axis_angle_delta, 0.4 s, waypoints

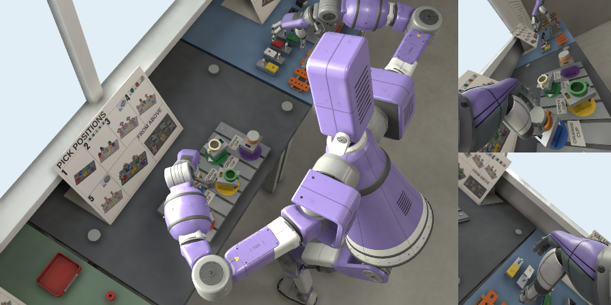R 440 -389 184, 0 1 -100, 98 18 0, 84, tips 15 -3 124, 24 96 125, 7 96 125, -10 40 66. L 458 188 141, 0 0 -100, -44 90 0, 32, tips 15 -22 124, 24 -69 126, 5 -68 125, -10 -43 55. Base. Camera 32 742 1623, 22 -40 -89, -85 -52 2

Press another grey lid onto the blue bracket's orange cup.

right position: 0.0 0.0 0.0; thumb: 0.0 -0.1 0.0; middle: 0.0 0.0 0.0; ring: 0.0 0.0 0.0
left position: 0.0 0.1 -0.7; rotation: -0.48 0.53 -0.70 0.4; gripper: 1.7; thumb: 0.3 -2.4 -0.6; index: -0.2 1.5 -0.4; middle: 0.1 0.9 -0.3; ring: 0.0 0.1 0.0
base: 0.0 0.0 0.0
